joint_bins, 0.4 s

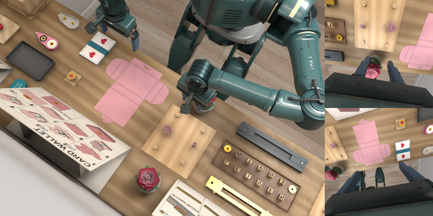R joints 86 48 -59 119 -78 116 -107, 367 -198 251, 0 0 -100, 0 -100 0, 110. L joints 98 34 -95 116 -84 87 -104, 378 94 139, 0 1 -100, -10 -100 -1, 50. Torso joints 393. Base. Camera 769 217 1120, -30 -19 -94, -56 83 2

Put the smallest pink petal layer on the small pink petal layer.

128 128 128 128 128 128 128 255 126 109 122 85 128 123 143 114 127 128 128 128
